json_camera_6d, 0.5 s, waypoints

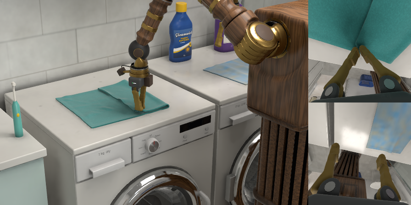R 294 -242 2023, 0 92 40, 80 -24 54, 100. L -51 13 1825, 0 92 40, 38 -37 85, 2. Camera 1628, 0 -92 -40
{"right": {"position": [0.294, -0.242, 2.023], "rotation": [-0.594, -0.320, 0.738, 0.805, -0.240, 0.543], "gripper": 0.100}, "left": {"position": [-0.051, 0.013, 1.825], "rotation": [-0.925, -0.150, 0.349, 0.379, -0.372, 0.847], "gripper": 0.002}}

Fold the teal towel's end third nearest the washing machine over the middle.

{"right": {"position": [0.295, -0.242, 2.023], "rotation": [-0.594, -0.321, 0.738, 0.805, -0.240, 0.543], "gripper": 0.100}, "left": {"position": [-0.050, 0.015, 1.825], "rotation": [-0.926, -0.151, 0.346, 0.378, -0.372, 0.848], "gripper": 0.000}}
